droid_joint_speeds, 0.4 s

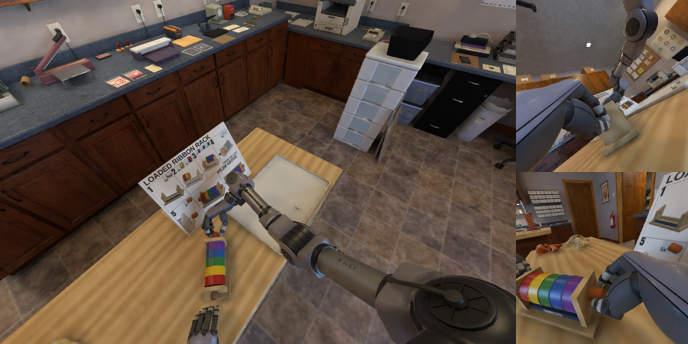R joints 35 4 55 65 -95 -40, 527 -108 66, -50 50 -70, 59 79 14, 18, tips 16 30 124, 22 63 126, 5 64 125, -12 57 121, -30 58 109. L joints -33 -4 113 104 -45 -109, 325 31 62, 64 -56 -53, -40 35 -85, 0, tips 14 -41 124, 21 -51 125, 5 -50 125, -11 -51 122, -29 -52 110. Torso joints 460. Base. Head -42 52. Camera 216 -50 806, 46 -41 -79, -67 -74 0

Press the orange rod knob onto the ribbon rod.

[-0.03, -0.01, 0.05, -0.01, 0.00, 0.03, 0.96, 0.000, 0.000, 0.000, 0.000, 0.000, 0.000, 0.000, 0.000, 0.000, 0.000, 0.000, 0.000, 0.000, 0.000, 0.000, 0.00, 0.00, 0.00, 0.00, 0.00, 0.00, 1.00, 0.000, 0.000, 0.000, 0.000, 0.000, 0.000, 0.000, 0.000, 0.000, 0.000, 0.000, 0.000, 0.000, 0.000, 0.000, 0.000, 0.000, 0.000, 0.000, 0.00, 0.00]
